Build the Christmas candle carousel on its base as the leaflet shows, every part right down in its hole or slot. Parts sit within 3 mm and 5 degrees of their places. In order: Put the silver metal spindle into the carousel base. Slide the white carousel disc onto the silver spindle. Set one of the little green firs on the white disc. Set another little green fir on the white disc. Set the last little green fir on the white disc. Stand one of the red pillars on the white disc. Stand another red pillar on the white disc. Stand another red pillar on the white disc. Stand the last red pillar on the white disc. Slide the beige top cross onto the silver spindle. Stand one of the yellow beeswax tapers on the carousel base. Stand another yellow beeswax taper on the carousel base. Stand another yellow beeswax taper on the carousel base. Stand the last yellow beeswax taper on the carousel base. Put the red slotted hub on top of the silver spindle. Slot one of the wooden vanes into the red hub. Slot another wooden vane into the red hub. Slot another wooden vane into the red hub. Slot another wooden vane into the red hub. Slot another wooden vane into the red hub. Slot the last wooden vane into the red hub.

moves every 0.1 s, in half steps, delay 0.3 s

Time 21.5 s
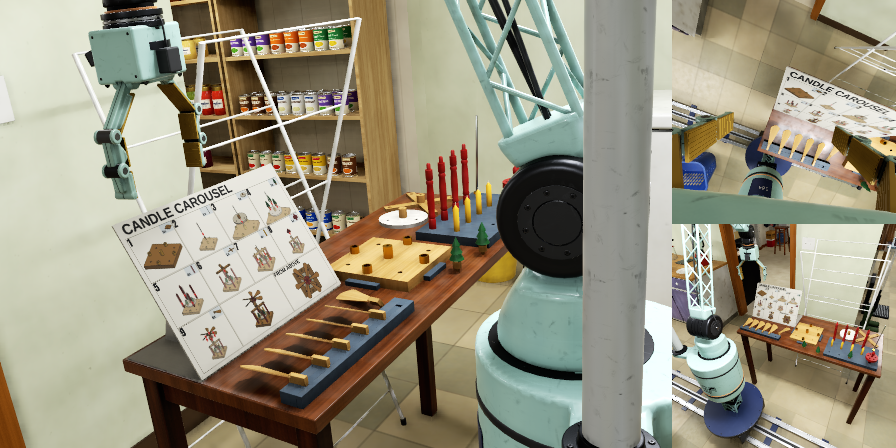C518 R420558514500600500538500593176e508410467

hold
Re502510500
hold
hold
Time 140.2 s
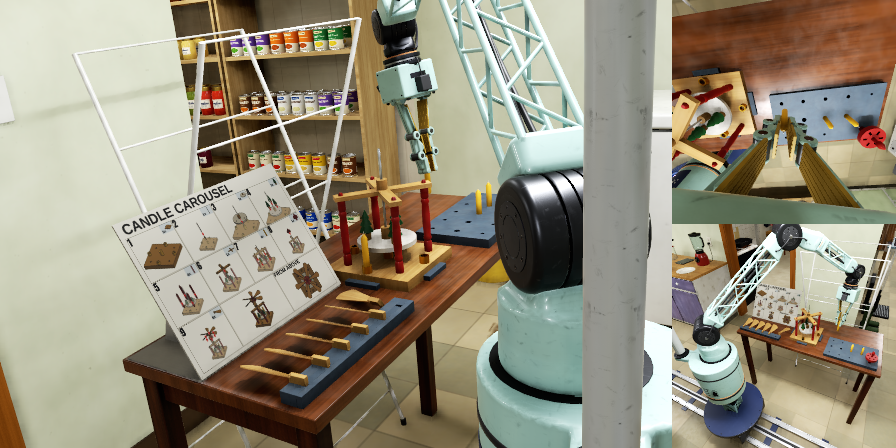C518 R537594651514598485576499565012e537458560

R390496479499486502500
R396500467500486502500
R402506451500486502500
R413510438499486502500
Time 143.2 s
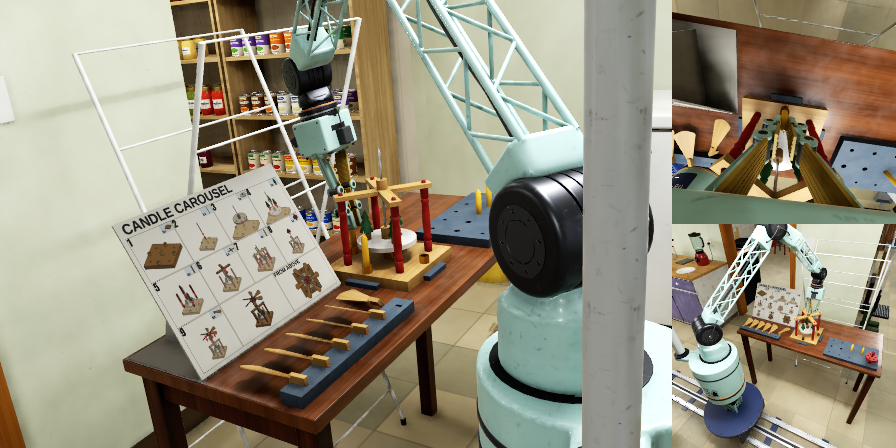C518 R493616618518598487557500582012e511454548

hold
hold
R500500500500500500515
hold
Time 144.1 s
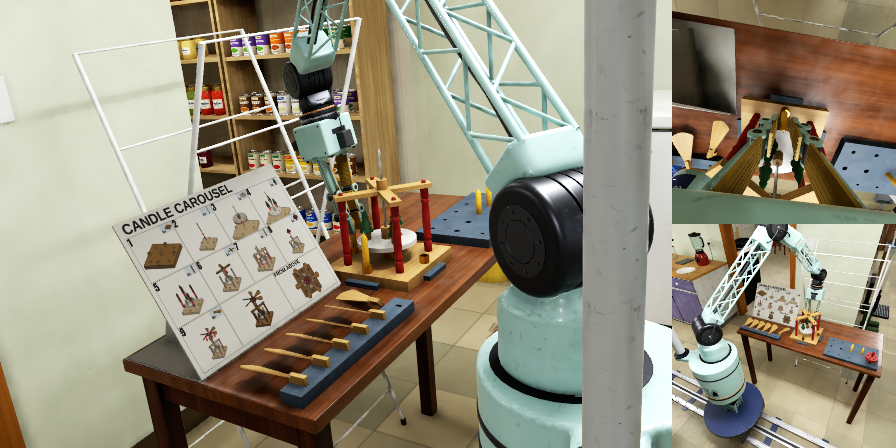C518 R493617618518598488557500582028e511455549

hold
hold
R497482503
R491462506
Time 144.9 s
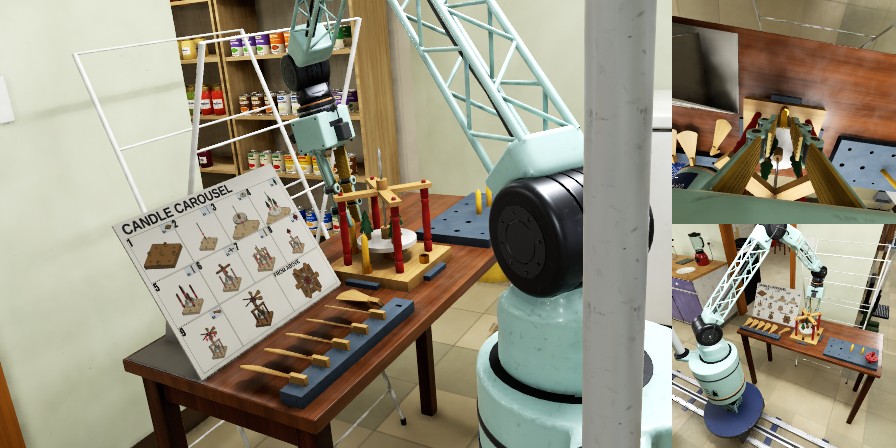C518 R491610620518598488557500582028e512452546

R502452569503502505500
R522464573506502509500
R547472575507500511500
R568480578509500512500
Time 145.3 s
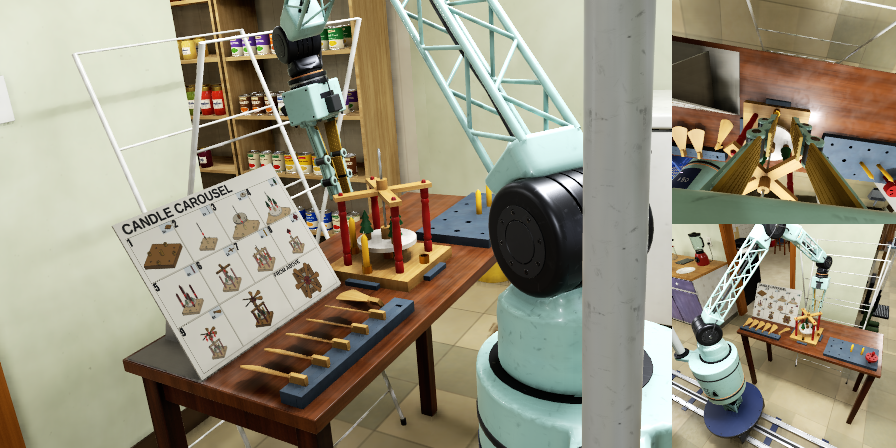C518 R488597630517598489557500582028e512452546

R584486575512500516500
R590490565514500517500
R594494560514502517500
R600498556514502515500
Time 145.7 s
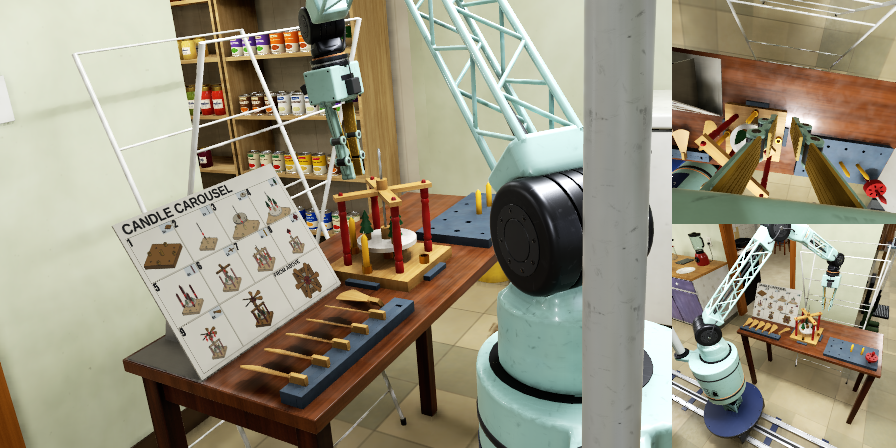C518 R502591648507600494557501582028e524453552

R603504551514500515500
R604506547514500515500
R605512543513500513500
R606518538511502512500
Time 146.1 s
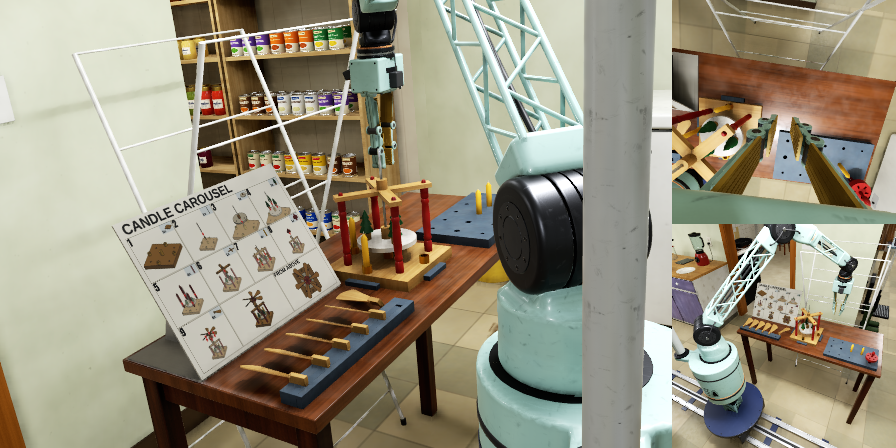C518 R522591660495600502557501582028e541452554

R607522534511502510500
R606528530508500508500
R604532520505500505500
R604540514
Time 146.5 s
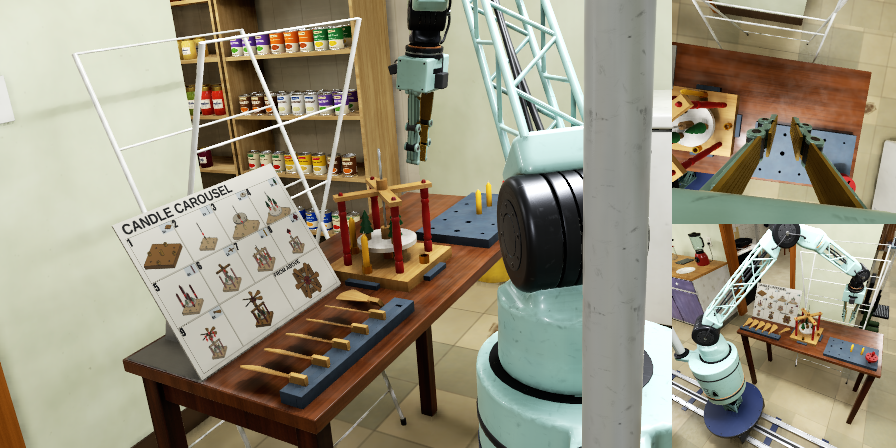C518 R545594668485598509558501582028e556454557

R595546500
R583552486
R563556473
R544560467
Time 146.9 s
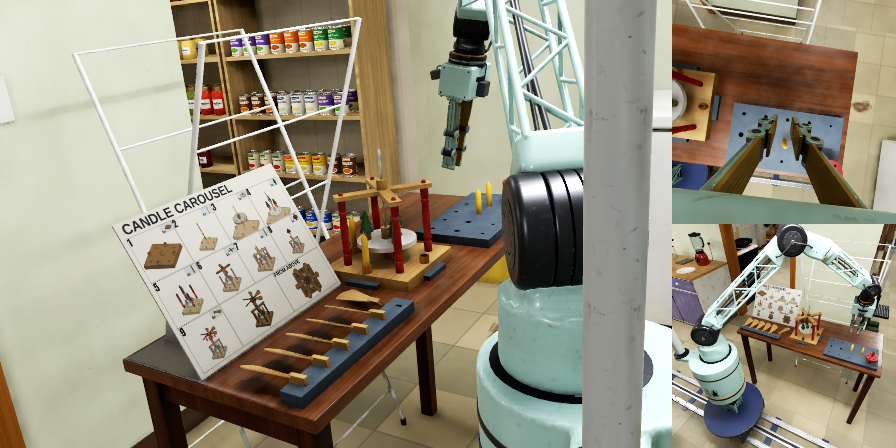C518 R567602671482598511557501582028e570459561

R519562477
R504556489
R493550498
R494536501
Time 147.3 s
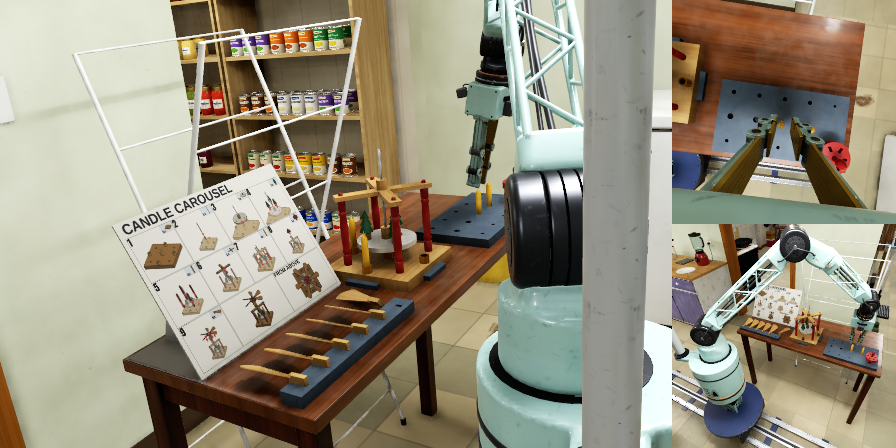C518 R577615666482598512558501582028e576462562

R497520503
R498506500
hold
R500500500
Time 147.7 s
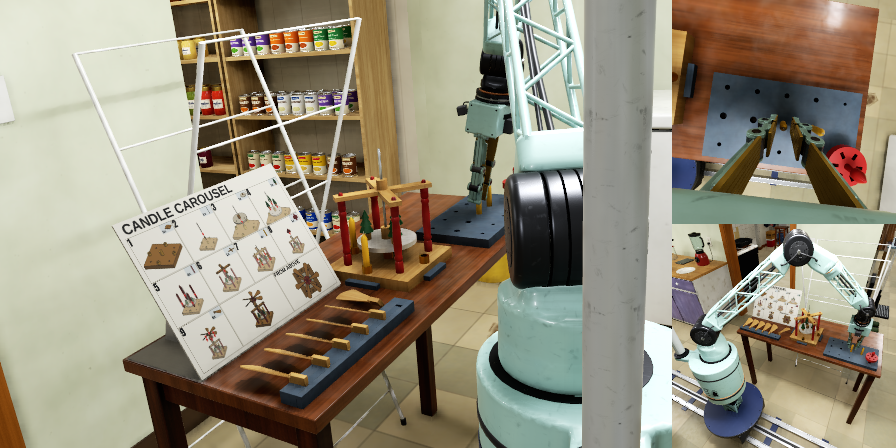C518 R576623666483598511558501582028e576466566

hold
hold
hold
R500500498
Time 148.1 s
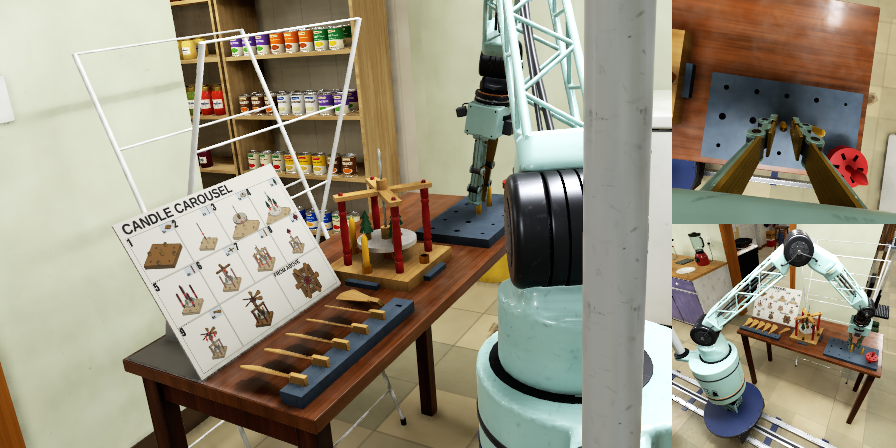C518 R576623666483598512558500582028e575465566

R500500498500500500472
hold
hold
hold
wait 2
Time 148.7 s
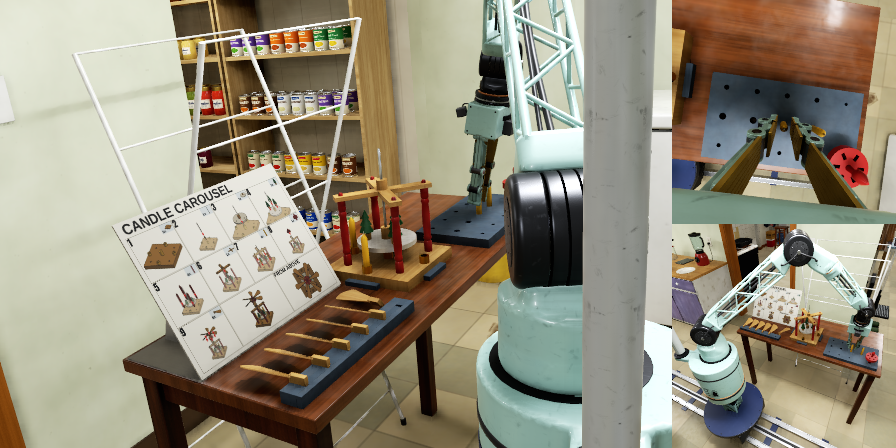C518 R576623665483598512558500582016e575465566

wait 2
R500482500
R500464500
R499446496
R498442492500500500500
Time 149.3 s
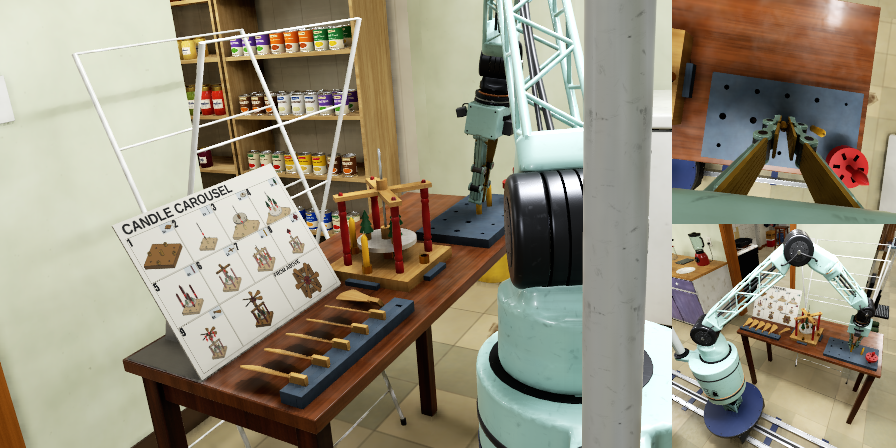C518 R576623665483598512558500582013e575465566

R492438473
R486440452
R480446427
R478452409
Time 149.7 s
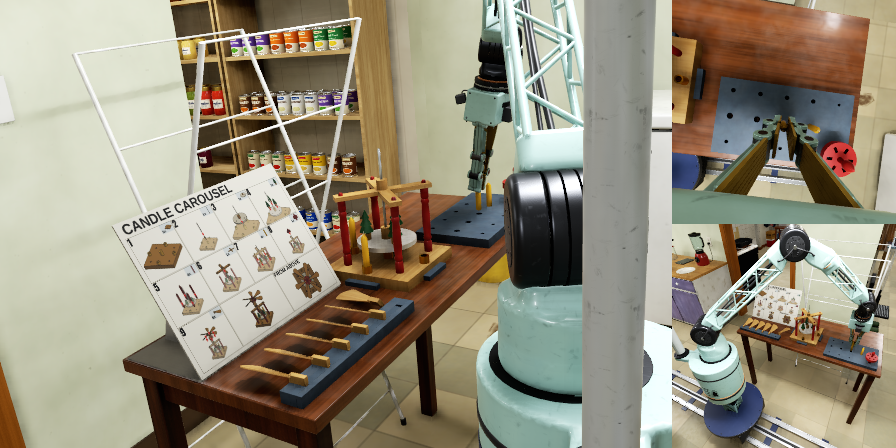C518 R576613665483598512558500582013e575460561

R476466399
R475478395
R474490393
R472496392
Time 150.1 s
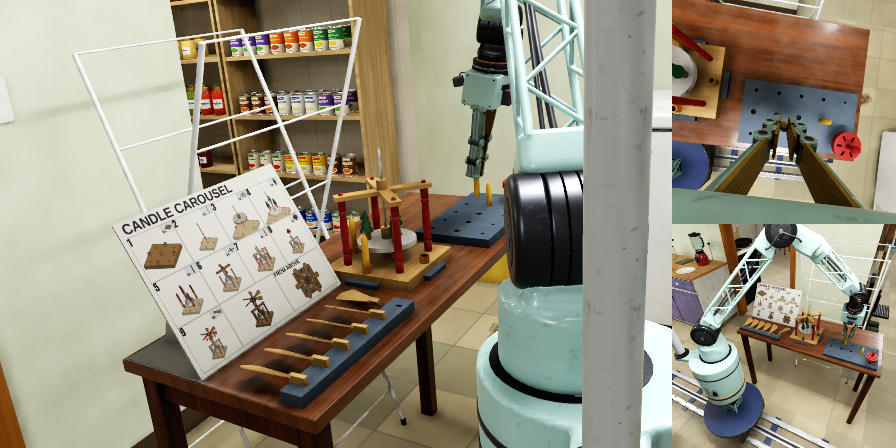C518 R571600647484598514558498581013e571442542

R467500395
R461502396
R453504400494498499500
R444506404
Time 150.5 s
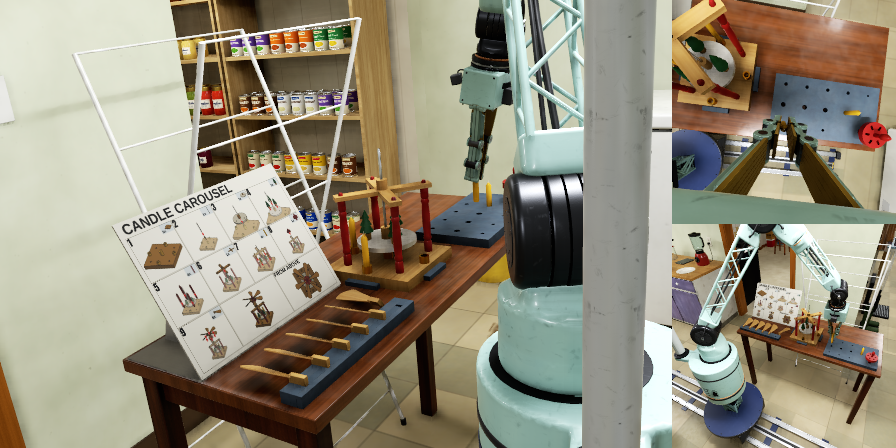C518 R565598624483598514558498581013e567431528

R433508411
R424510424
R418516441
R416522460497498503500
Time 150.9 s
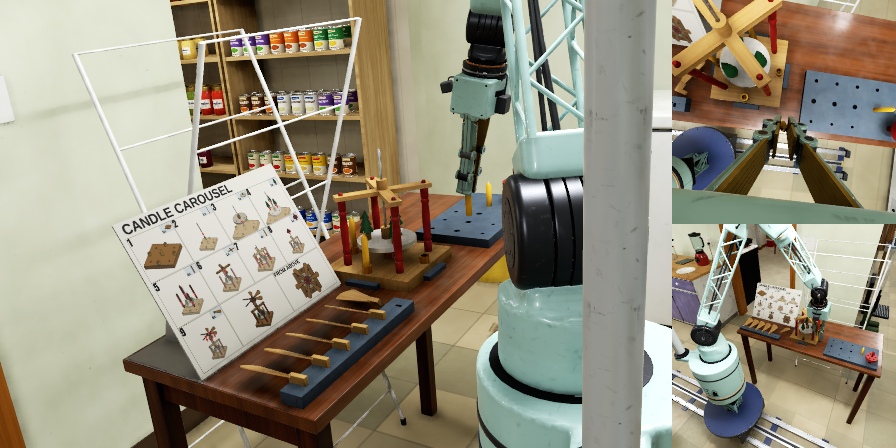C518 R555599603484598514558498581013e561424516

R422532482
R434538497
R458540506
R481532507
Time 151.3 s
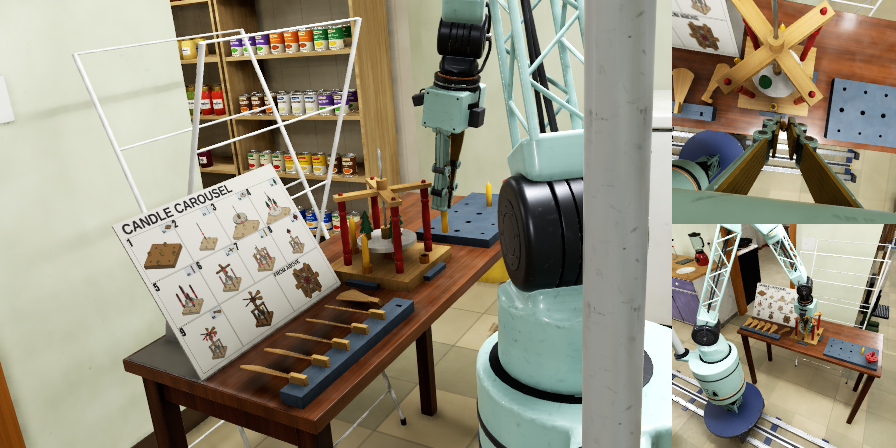C518 R538603591485598513557498582013e552423514

R493518504
hold
R500500502
hold
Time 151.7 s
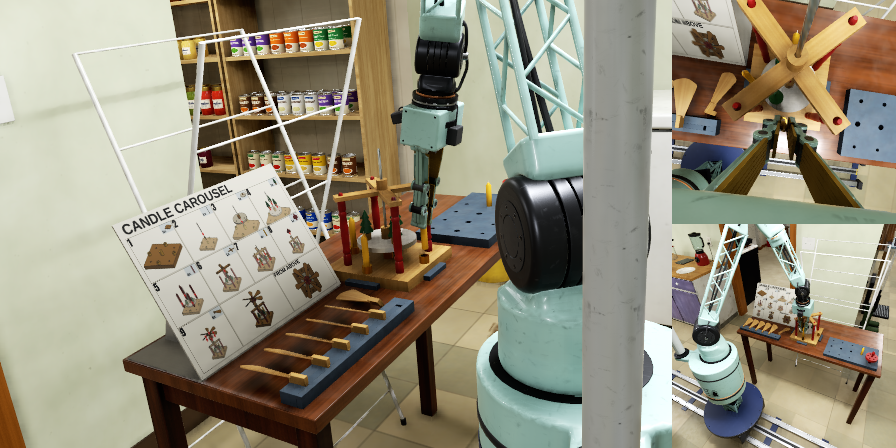C518 R530610592484598511557500582013e549427520

hold
hold
R498502500
R498504499
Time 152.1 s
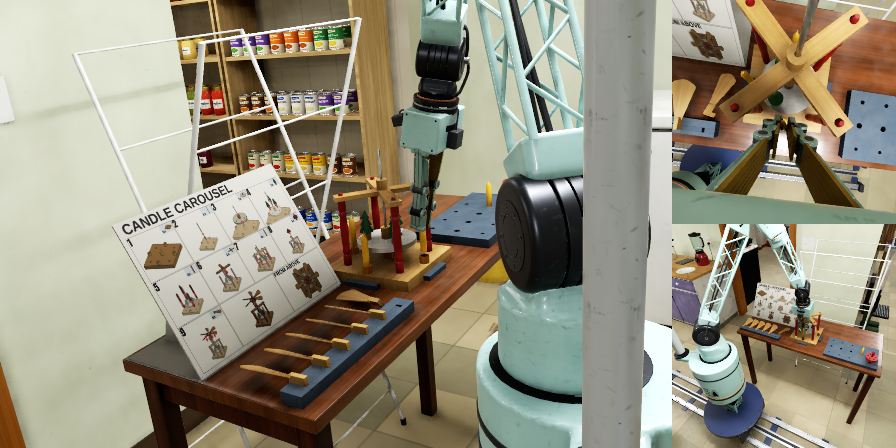C518 R530611592483598512557500582013e549427521

R500508498
R500510500
R500512500
R500512500
R500512500
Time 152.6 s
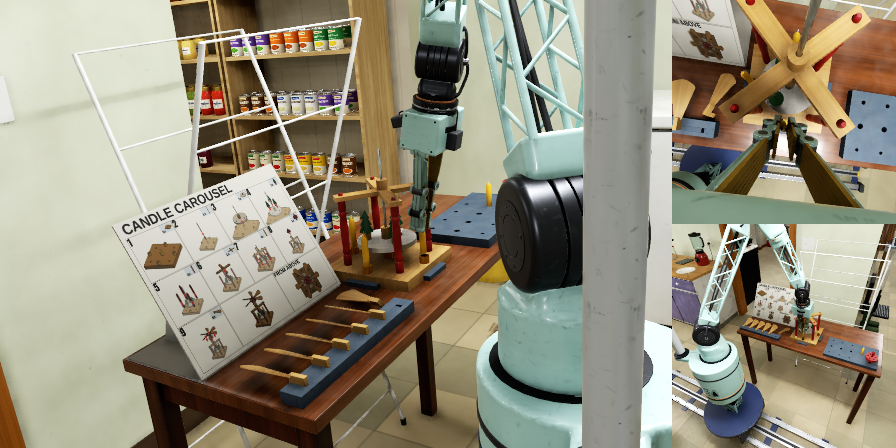C518 R530612592483598512557500582013e549428522

R500510500
R500510500
R500510500
R500512500
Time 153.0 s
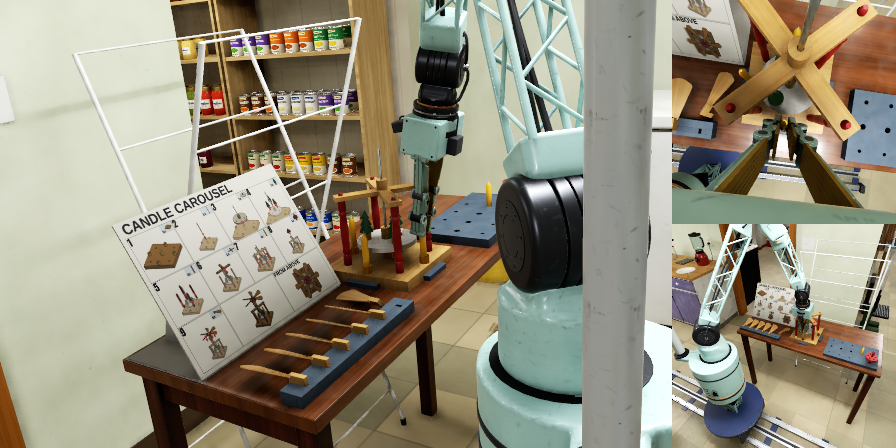C518 R530615592483598512557500582013e549429525

R500510500
hold
hold
hold
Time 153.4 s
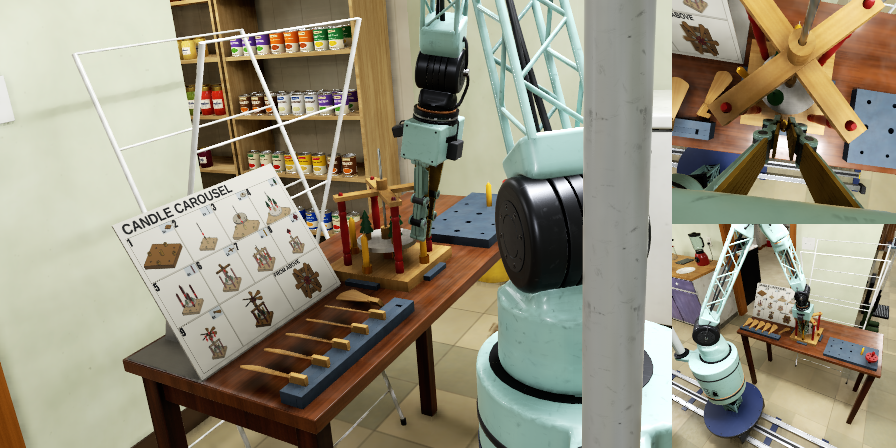C518 R530617592483598512557500582013e548430526

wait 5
R500500500500500500515
hold
hold
hold
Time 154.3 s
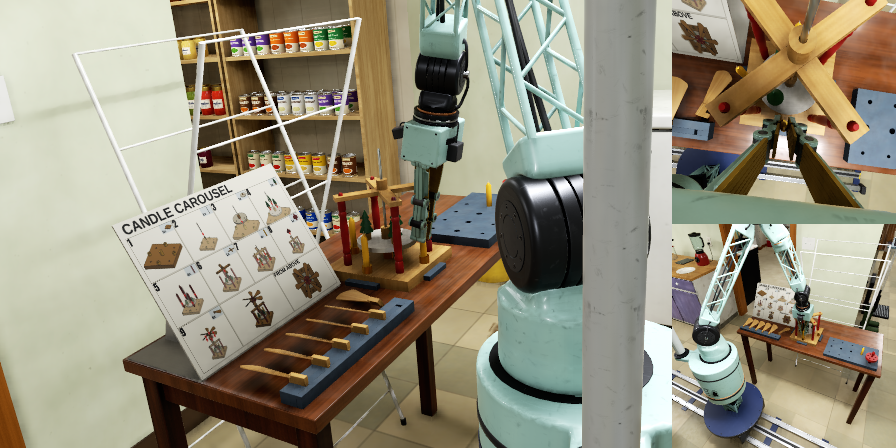C518 R530617592483598512557500582013e548430527

hold
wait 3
R503484497
R509464494
R521442487
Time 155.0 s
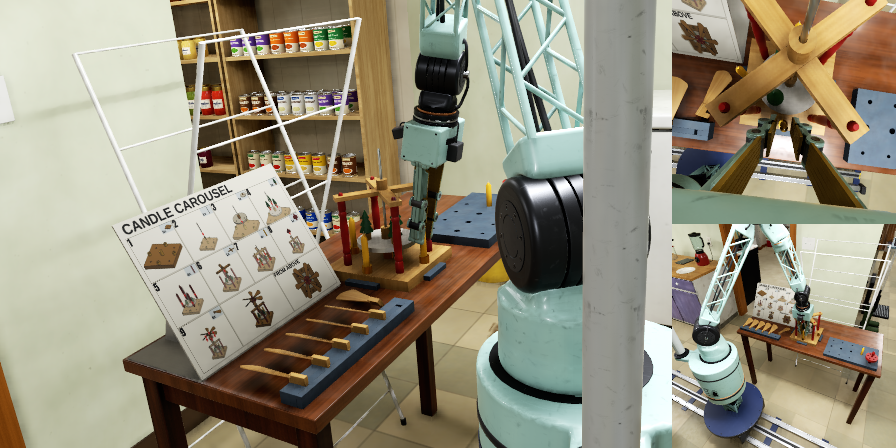C518 R530617592483598512557500582028e548430527

R536434485
R553434487
R562444500
R569454521
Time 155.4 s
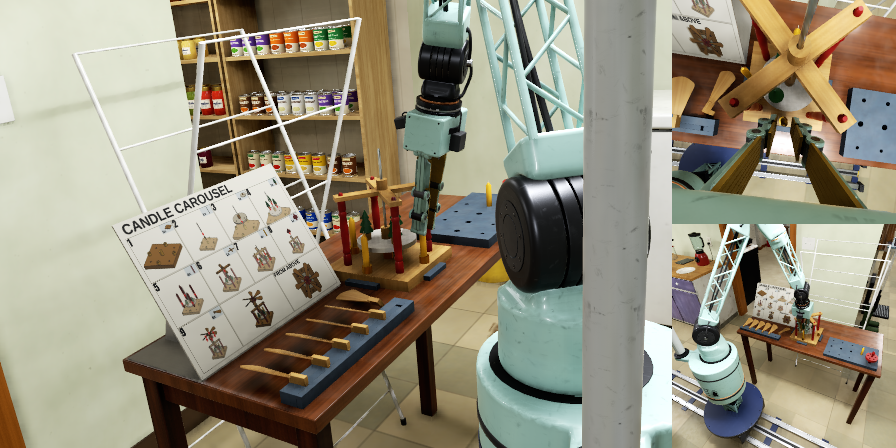C518 R533608590483598512557499582028e552424516

R569464541
R571476563
R570484578497502497500
R568490588494512493500
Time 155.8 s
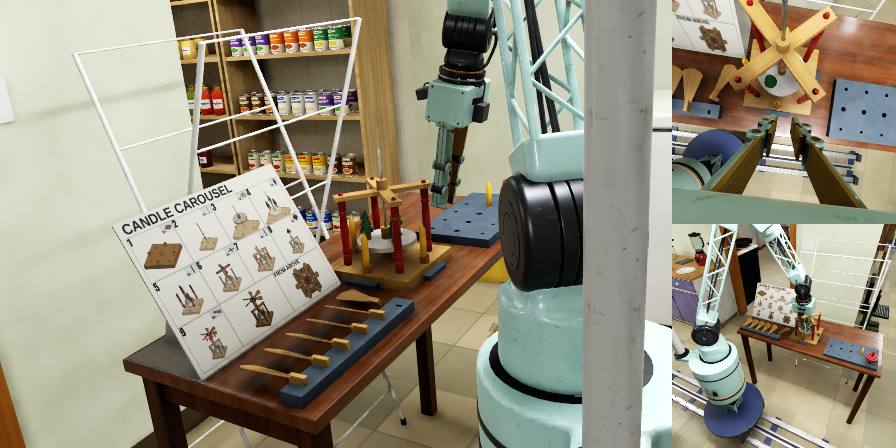C518 R546596592483598513557500582028e559421509

R565494591492520492500
R560500595489526490500
R558504597489528488500
R556506598489530488500
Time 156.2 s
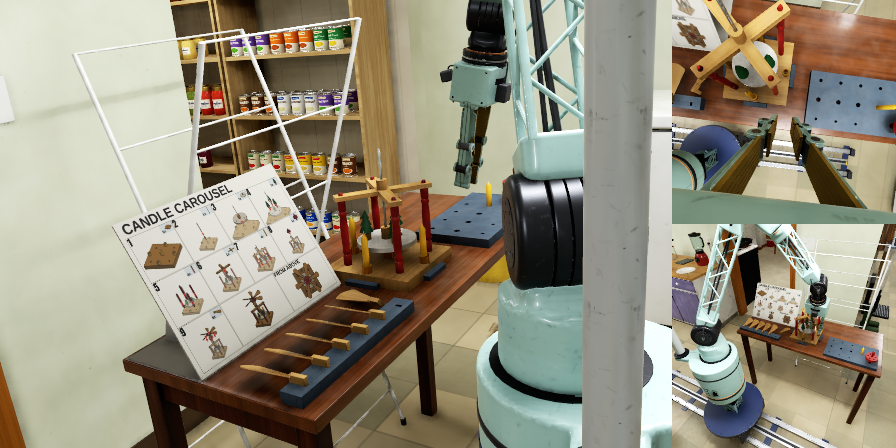C518 R561592608485598509561502579028e565426520

R556506598489530488500
R554510598489532488500
R550514599489532488500
R547520600488532486500
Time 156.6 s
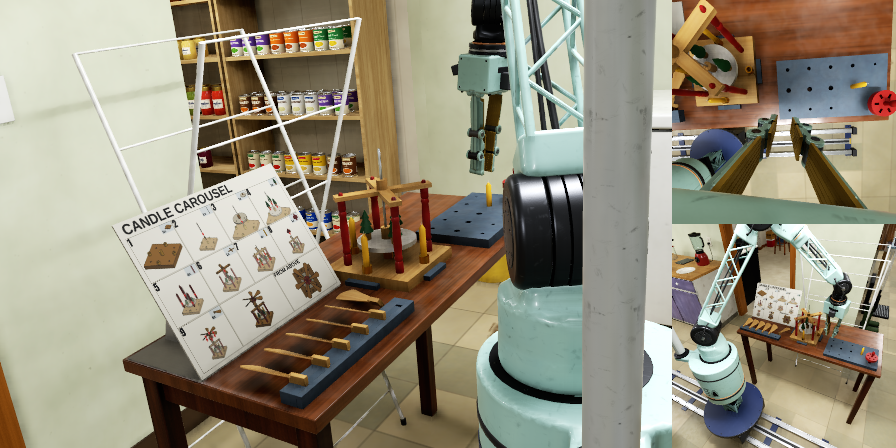C518 R573592629492600501576506564028e568438537

R543524601488530486500
R534528599491528488500
R525534597491528490500
R511542590494524491500
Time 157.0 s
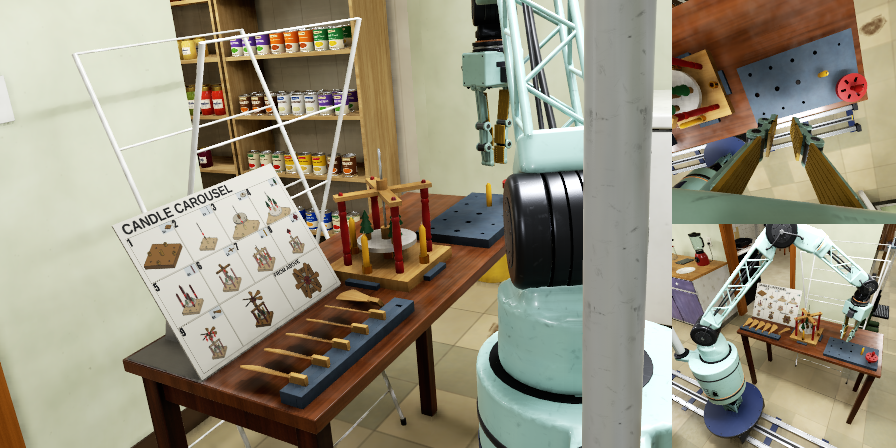C518 R583594647497600492588506546028e571451552

R499550582494520491500
R489556573496518493500
R482566562499514494500
R483568541501508496500
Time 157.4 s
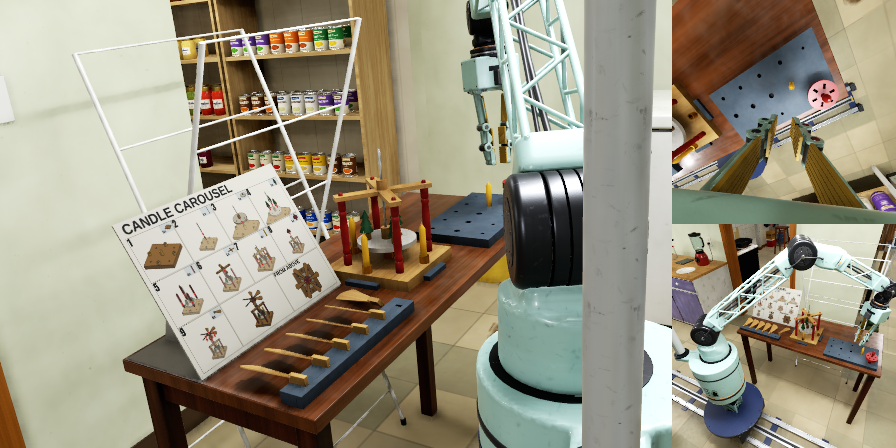C518 R589601669502598482597503526028e573480577

R488568519
R493560504
R497548497
R499532494502500500500
